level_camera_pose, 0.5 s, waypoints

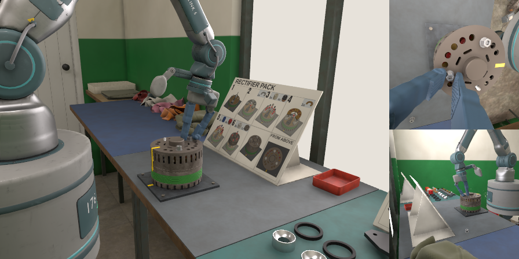R -24 267 876, -25 97 -6, -94 -26 -21, 17. Camera 399, 0 27 96, 100 0 0
R494567469475597494406474479017

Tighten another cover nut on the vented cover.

R494567468477597487415474455017
